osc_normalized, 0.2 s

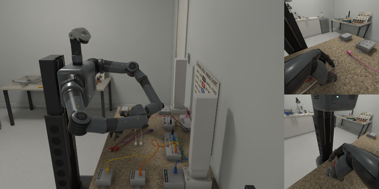R 298 -246 134, -40 -35 -85, -53 84 -10, 11, tips 17 27 123, 25 66 125, 6 44 75, -13 40 66. L 467 123 47, 24 47 -85, 94 -32 10, 11, tips 16 -27 124, 25 -65 125, 6 -44 75, -13 -40 67. Base. Camera 497 -1399 808, -3 94 -34, 100 3 0

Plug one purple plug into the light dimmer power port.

[0.000, 0.000, 0.000, 0.000, 0.000, 0.000, 0.77, 0.000, 0.000, 0.000, 0.000, 0.000, 0.000, 0.000, 0.000, 0.000, 0.000, 0.000, 0.000, -0.013, -0.006, -0.066, 0.003, 0.003, -0.006, 0.78, 0.000, 0.000, 0.000, 0.000, 0.000, 0.000, 0.000, 0.000, 0.000, 0.000, 0.000, 0.000, 0.000, 0.000, 0.000]
